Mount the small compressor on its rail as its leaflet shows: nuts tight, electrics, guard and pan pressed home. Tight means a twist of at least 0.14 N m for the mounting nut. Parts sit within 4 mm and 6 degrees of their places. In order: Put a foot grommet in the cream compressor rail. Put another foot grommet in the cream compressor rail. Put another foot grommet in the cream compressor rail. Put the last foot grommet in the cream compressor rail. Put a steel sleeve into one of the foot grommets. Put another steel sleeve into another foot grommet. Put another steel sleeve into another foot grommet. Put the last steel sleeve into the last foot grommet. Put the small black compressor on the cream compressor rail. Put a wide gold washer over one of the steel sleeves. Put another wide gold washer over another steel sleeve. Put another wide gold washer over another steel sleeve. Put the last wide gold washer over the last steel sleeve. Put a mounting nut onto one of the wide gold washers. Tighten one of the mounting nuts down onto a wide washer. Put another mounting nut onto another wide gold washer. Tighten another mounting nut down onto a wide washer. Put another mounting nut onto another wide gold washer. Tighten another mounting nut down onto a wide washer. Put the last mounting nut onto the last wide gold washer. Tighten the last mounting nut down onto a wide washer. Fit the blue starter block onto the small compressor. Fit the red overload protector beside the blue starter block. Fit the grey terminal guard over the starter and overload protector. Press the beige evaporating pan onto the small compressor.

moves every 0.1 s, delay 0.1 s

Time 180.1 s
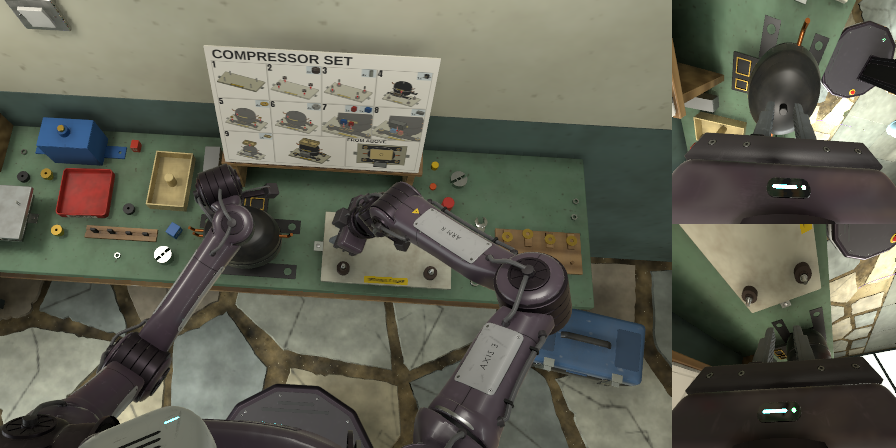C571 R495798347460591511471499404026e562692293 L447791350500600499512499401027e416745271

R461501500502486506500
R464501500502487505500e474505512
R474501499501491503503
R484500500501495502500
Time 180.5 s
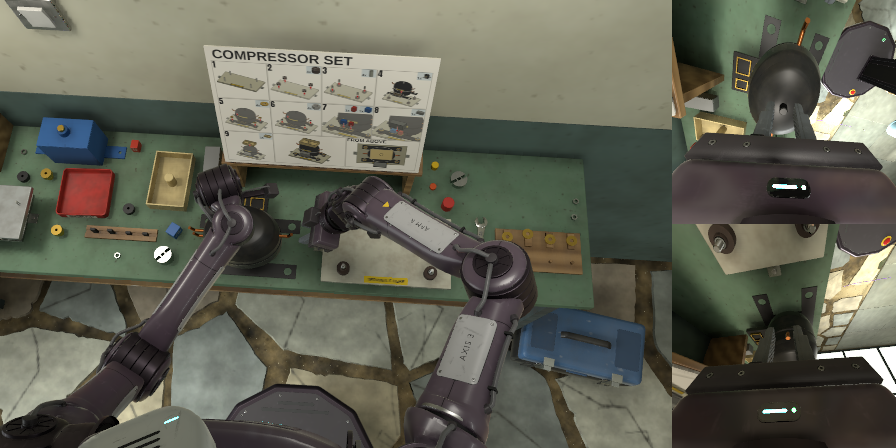C571 R478799348452588504491500400026e552694297 L447791350500600499512499401027e416746271

R493500498
R498499498500499501500
R500499499500500501497
hold
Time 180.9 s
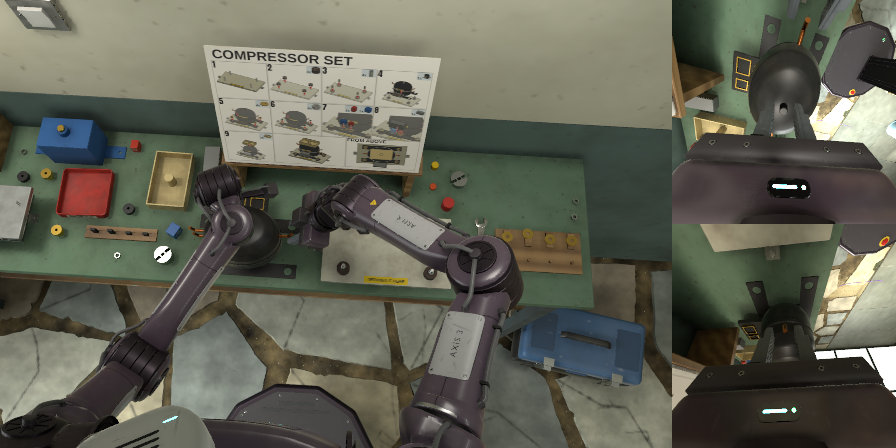C571 R475799348450587502495500400029e551695298 L447791350500600499512499401027e416745271

hold
R500499499500500499508
hold
hold
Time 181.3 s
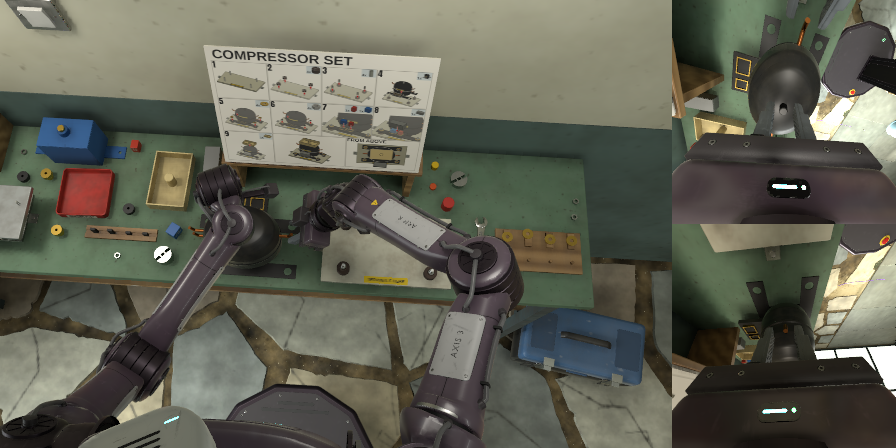C571 R475799348451587503494500400027e551695298 L447791350500600499512499401027e416745271

hold
hold
R500499498500500500497
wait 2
R499499499501500500508
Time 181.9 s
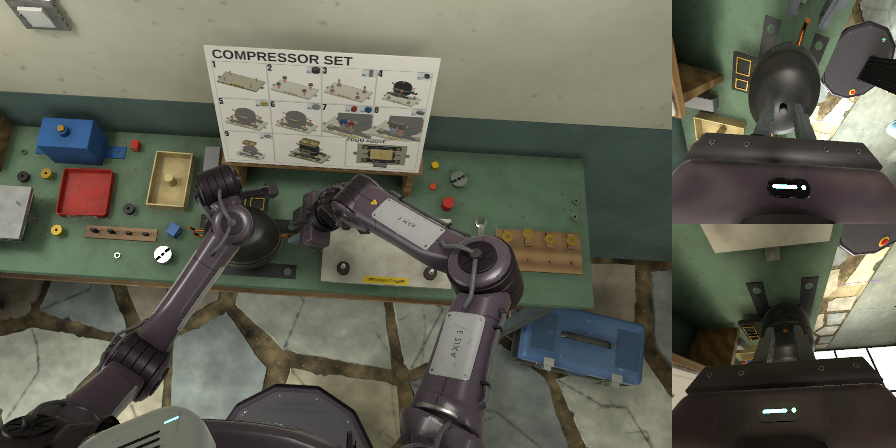C571 R476799348451587502494500400024e551695298 L447791350500600499512499401027e416745271

hold
L498499499
L497499500
hold
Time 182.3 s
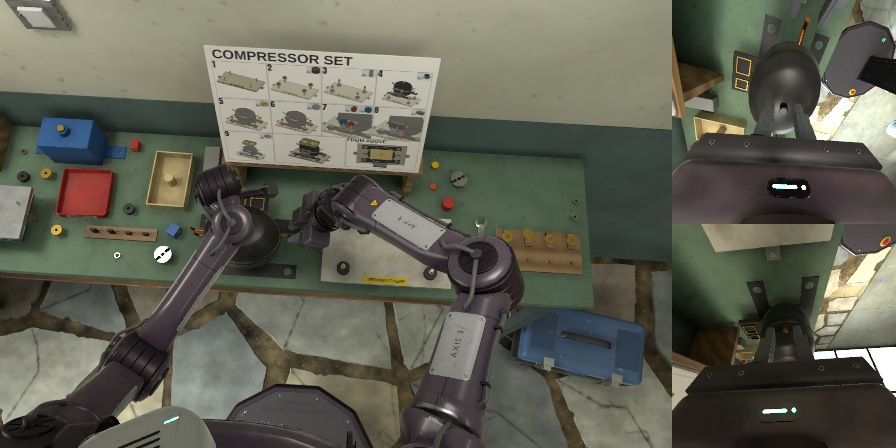C571 R475799348451587503494500400025e551695298 L447791350500600499512499401027e416745271

hold
L500499499
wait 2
R498503498 L499500499
R496506497 L499501499
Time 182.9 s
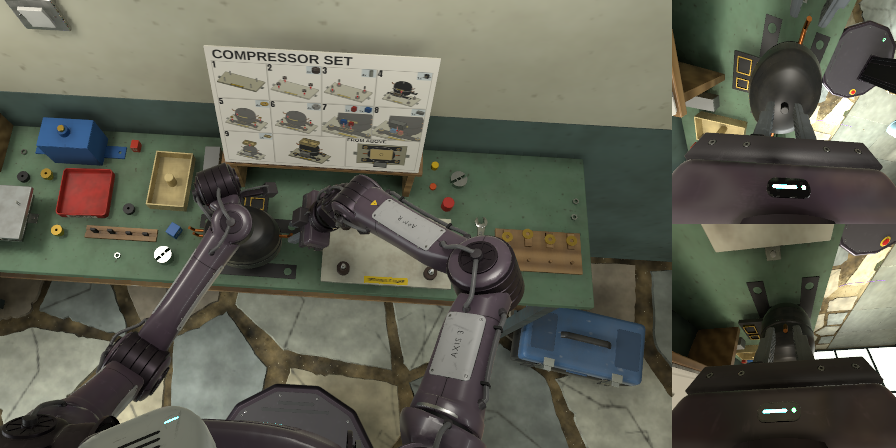C571 R475800348451587503494500400025e551695298 L447791350500600499512499401027e416745271

R495506497 L500501498
R495506499 L500502498
R494509499 L500502498
R493511499 L500502498
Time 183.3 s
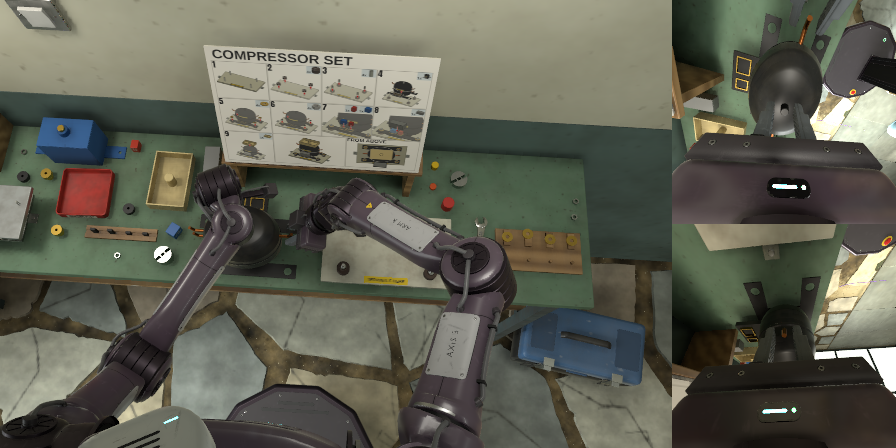C571 R473803348451587503494500400025e548698298 L447793350500600499512499401027e417746271

R494509499
R495506498 L500500499
R498503499500500500500
hold
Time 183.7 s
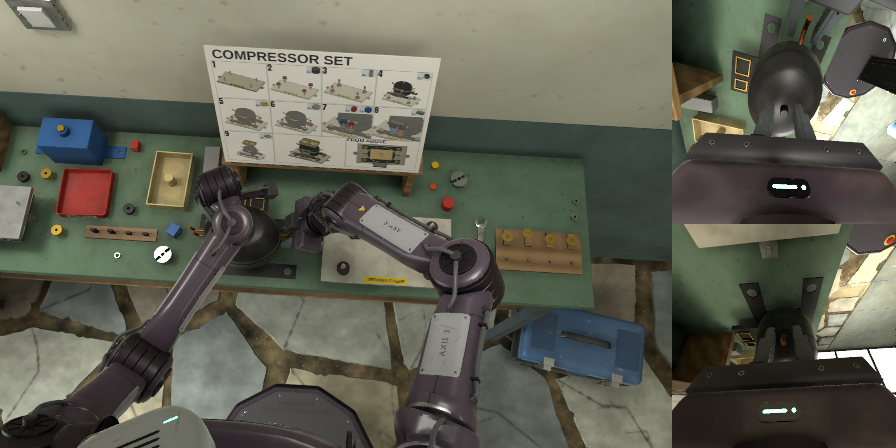C571 R471807348451587503494500400025e546700298 L447793350500600499512499401027e417746271

hold
hold
L499499499501500500473
hold
hold
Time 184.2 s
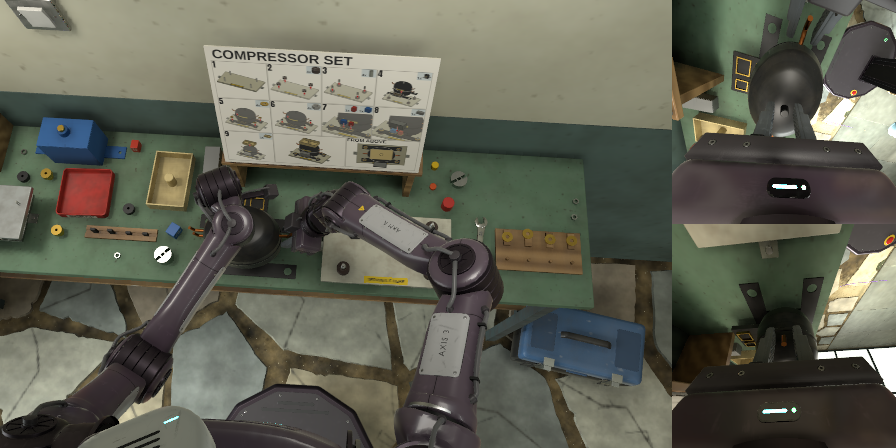C571 R471807348450587503494500400025e545701298 L447793350500600500512500401027e417746271

hold
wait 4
R500499499500500500497
hold
hold
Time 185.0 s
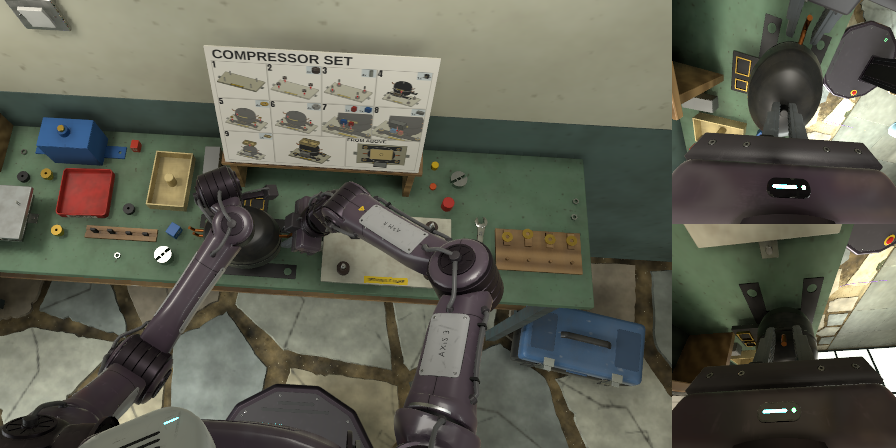C571 R471807348450587503494500400025e545700298 L447793350500600500512500401011e417746271

hold
hold
R499500498500500500497
hold
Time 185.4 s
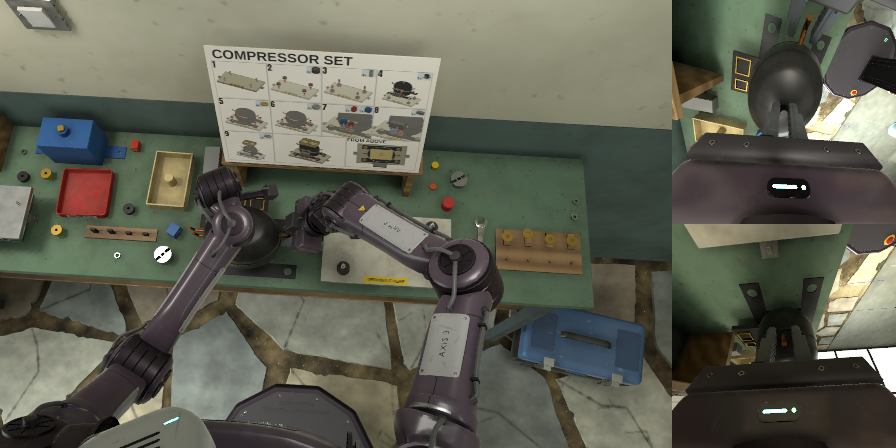C571 R471807348450587503494500400019e545701298 L447793350500600500512500401011e417746271

R500499499500500500497
hold
R500499499500500500497
hold
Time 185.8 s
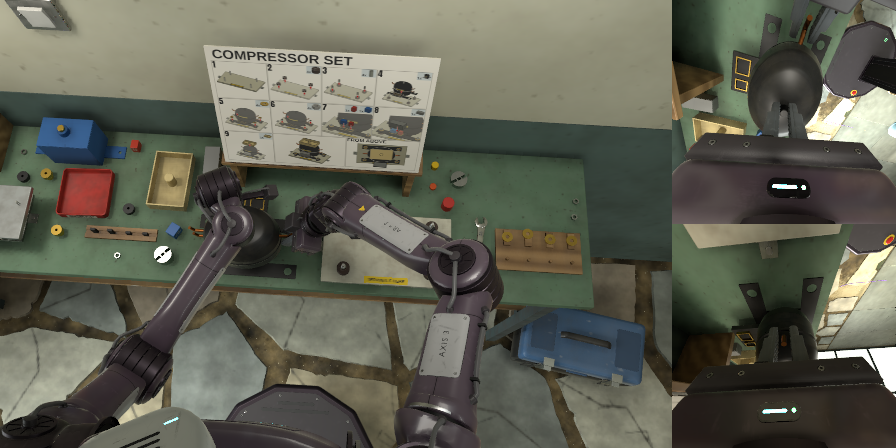C571 R471807348450587503494500400013e545701298 L447793350500600500512500401011e417746271

R499499499500500500497
hold
R500499499500500500497
hold
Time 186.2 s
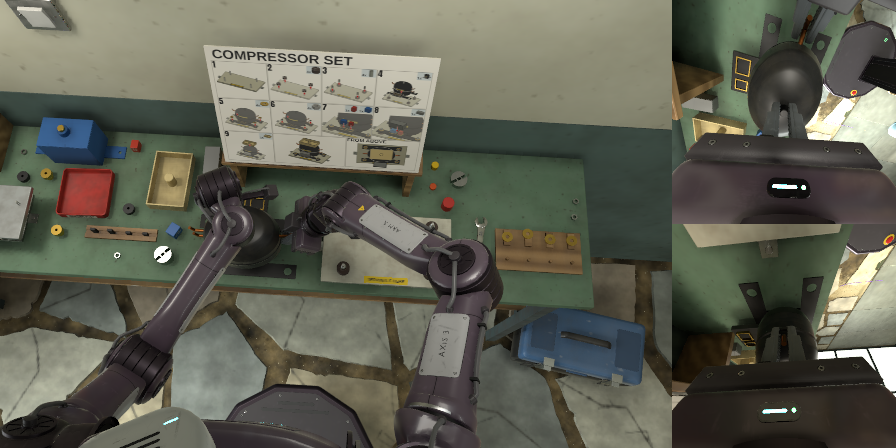C571 R471807348450587503494500400007e545701298 L447793350500600500512500401011e417746271

hold
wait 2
L499498499
L499496499
L499494499
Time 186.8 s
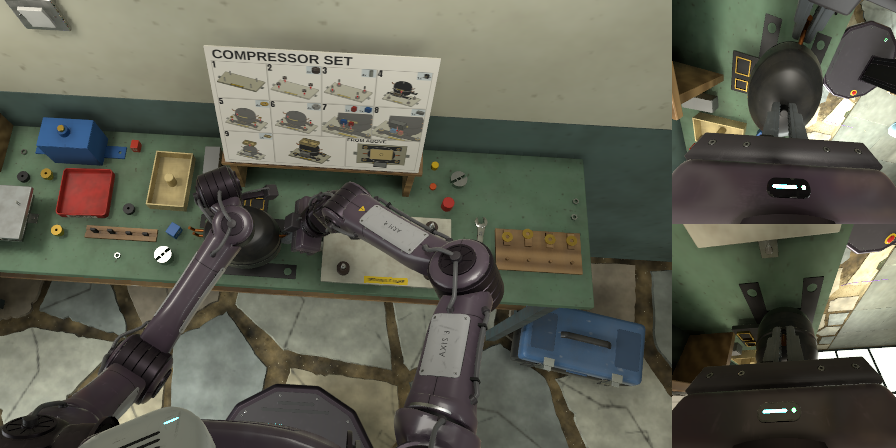C571 R471807348450587503494500400007e546701298 L447793350500600500513500401011e417746271

R500500498 L499493499500501500500
R500500497500501500500 L499493499500502500500
R500500496500502500500 L499493499500504500500
R500500493500504500500 L499493499500506500500
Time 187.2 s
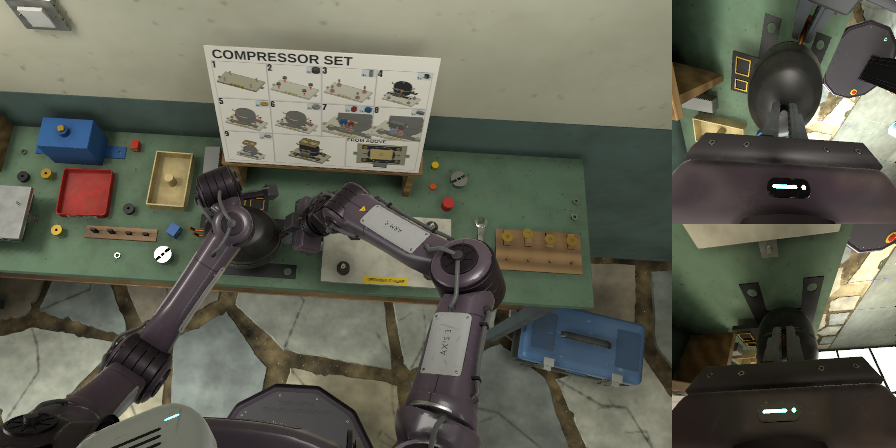C571 R471807348450587504492500400007e546701298 L447793350500600499511499401011e416746270

R499500491500507500500 L499492499500507500500
R499500489500508500500 L500492499501508499500
R498500487500509500500 L500492500501509499500
R498499486500510500500 L500492501501511500500
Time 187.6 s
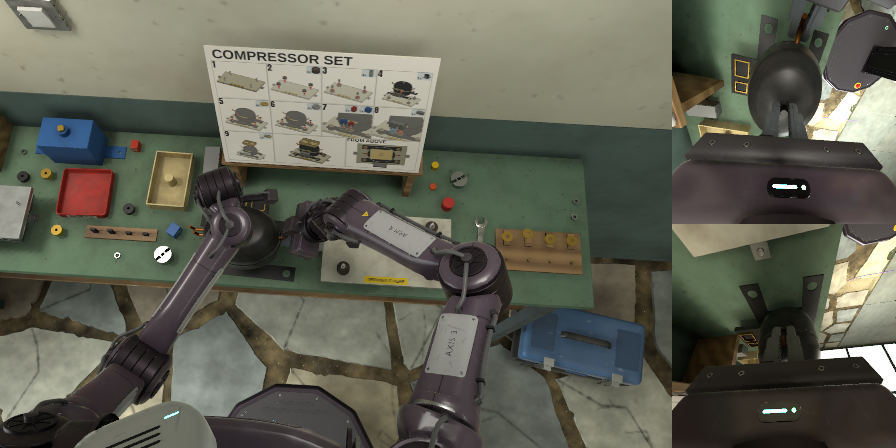C571 R471807346451587509481500402008e550702296 L447793349500600499499499400012e416747269

R497499485500510500500e506502496 L500492502501511500500
R497500485500510500500 L500493502501510499500
R496500486500510500500 L500493503501509499500
R496500486500509500500 L501493503501508500500
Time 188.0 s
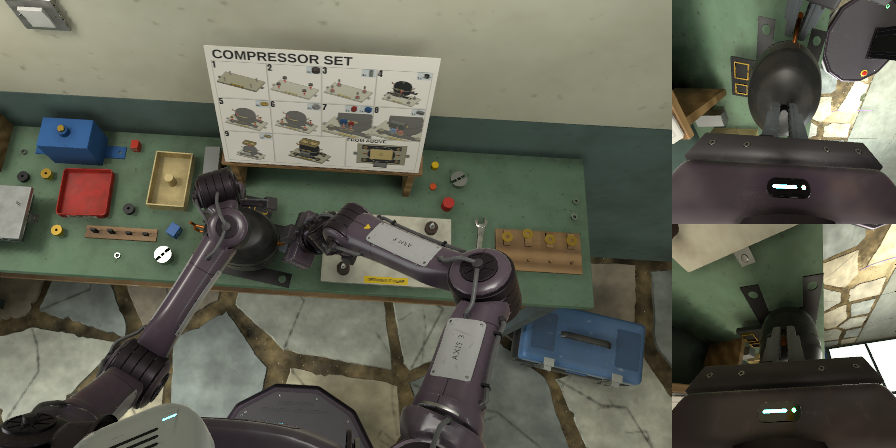C571 R470806343453587516469500405008e553702295 L446793349500600499486499401012e416746268

R496499487500507500500 L501493503501507500500
R497499490500504500500
L502493503501502500500
L502493503
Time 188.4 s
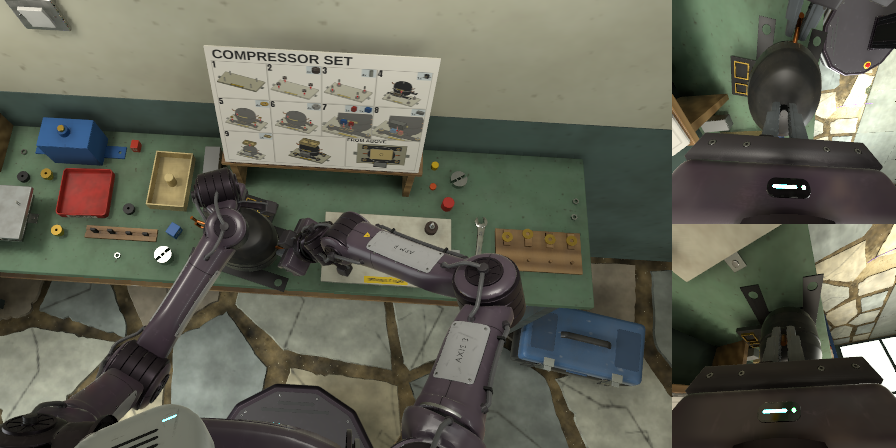C571 R469806341454587519462500408008e554703293 L446793349500600499478499403012e416747268

R499500494500501500500
hold
R498500494500503500500 L502493502501502499500
R498500492500505500500 L502493502501504499500
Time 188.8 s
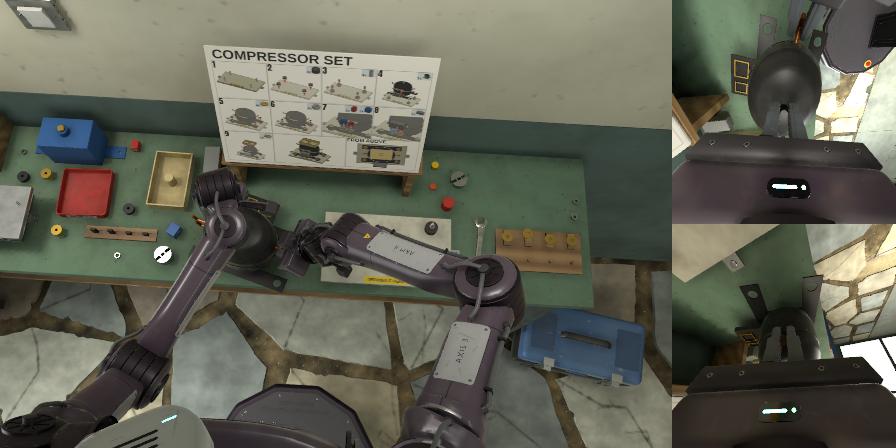C571 R469806340454587519461500408007e555704293 L446793349500600499477499403012e416747268

R496500490500507500500 L502493502501507499500
R495500488500509500500 L502493502501509500500
R494500486500510500500 L502493502501510500500
R492500484500511500500 L502493502501511499500
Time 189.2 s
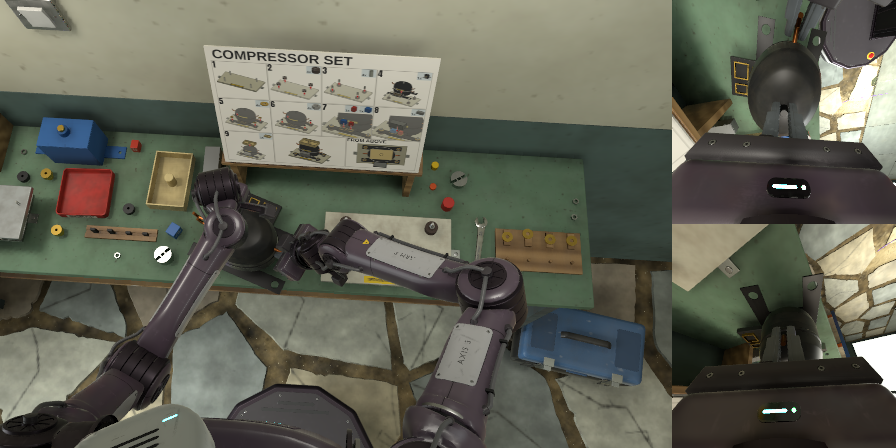C571 R468806339457587525449500414009e556706292 L446793349500600499465499406012e416747268

R491500483500512500500 L502493502501512499500
R490500483500511500500 L502493502501512499500
R489500484500511500495e494507500 L502493502501512500500
R488500484500512501500e493507501 L503493502501512500500
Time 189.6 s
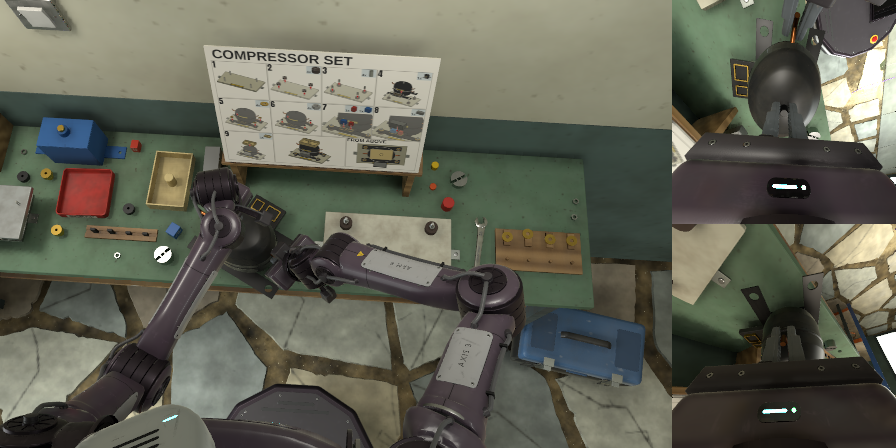C571 R466807335463587533435500424009e555708291 L446793349500600499449499414012e416747267

R487500484500512500500e492509500 L503493502501512499500
R486500484500511500500 L504493502501512499500
R486499486501512500500 L504493502501511500500
R486499487501513499500 L504493502501511500500
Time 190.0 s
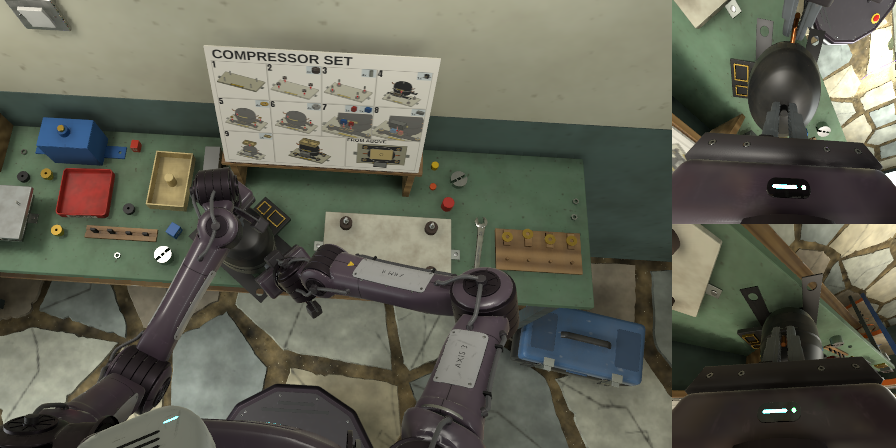C571 R463807332467587538424499436008e553712290 L446793349500600499435499424012e416748266

R487499489501513499500 L503494501501512499500
R487499490501513499500 L503494501501512499500
R487499491501514499500 L504494501501512499500
R487499492501514499500 L504494501501512499500
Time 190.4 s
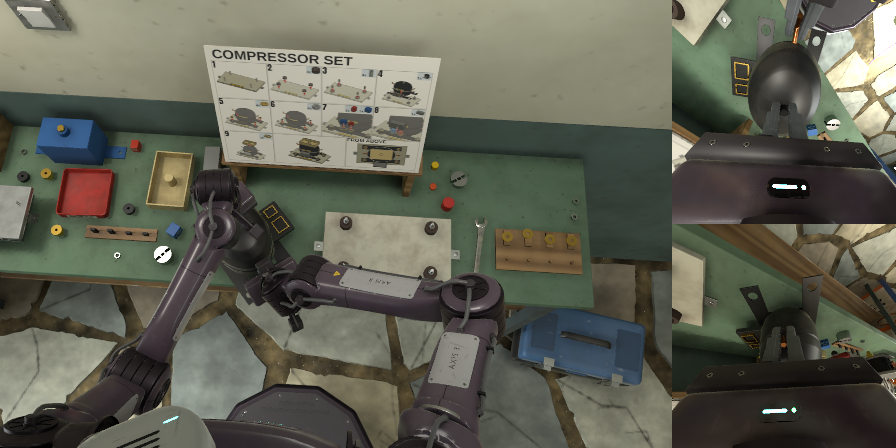C571 R460807329475587543414500450008e549717289 L446793349500600500423499436012e416748265

R486499492501514500500e480513500 L504494501500512499500
R486499493500513500500 L505494501500512499500
R486499494500513499500 L504494501501512499500
R486499494501513499500 L504494500501512500500
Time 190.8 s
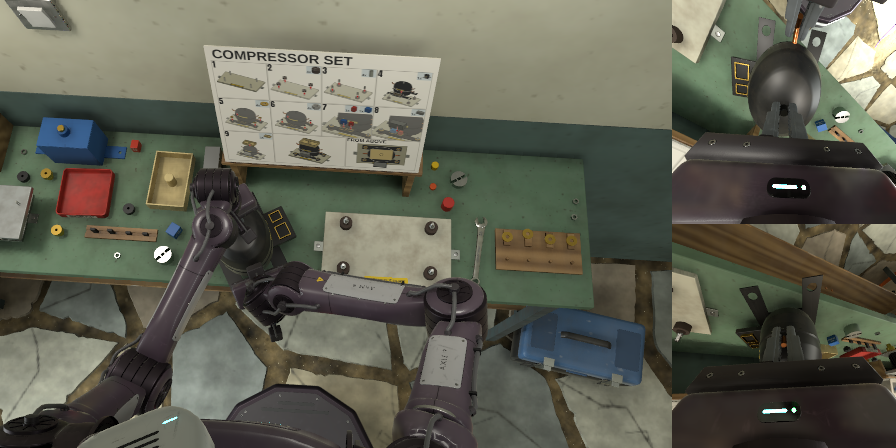C571 R456807327482587546406499465007e544721288 L446793350500600499413499451012e417748265

R486499495501513499500 L504494500501512499500
R485499495501514499500 L504494500501511499500
R485498496501513499500 L504494500501510500500
R487498497500511499500 L504494499501510500500
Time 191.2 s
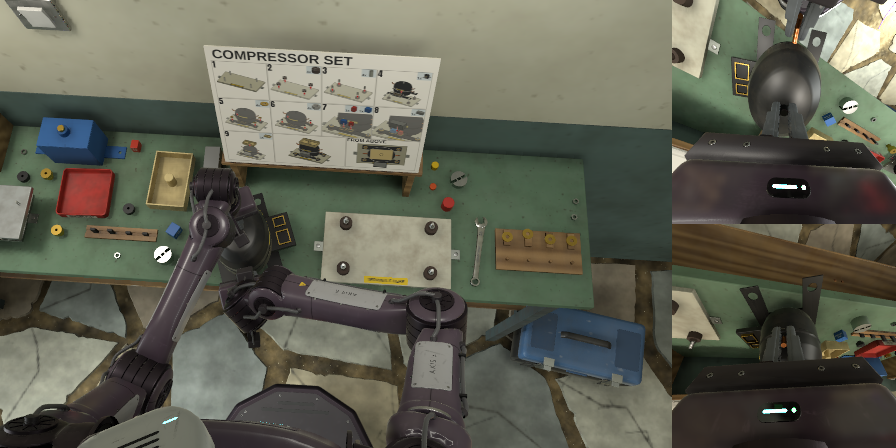C571 R452807326491587549402500481007e537727286 L446793350500600500406499466012e417748265

R488498498500510500500 L505494499500509499500
R490498498501510500500 L505494499500508499500
R492498498501509499500 L505494499501506499500
R494498498500507499500e483504497 L505494499501505500500
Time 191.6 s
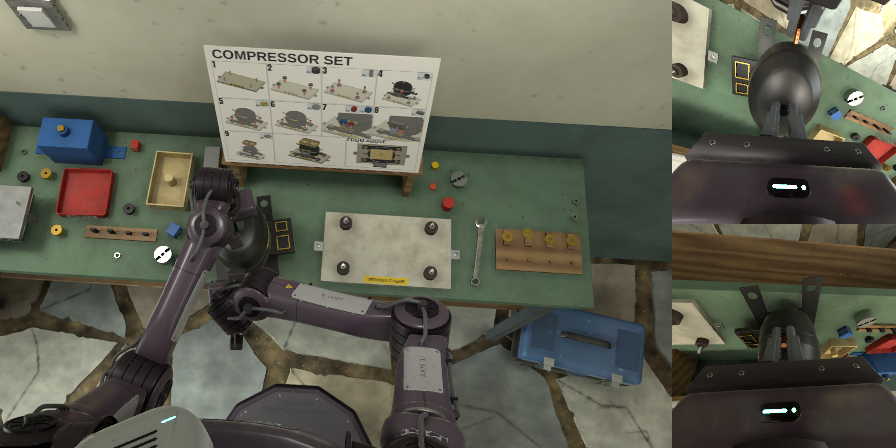C571 R448807325496587549400499493007e532731283 L446793350500600499403499477012e417748264

R495498499e487502499
R497499499501503499500 L504494499500501499500
hold
hold
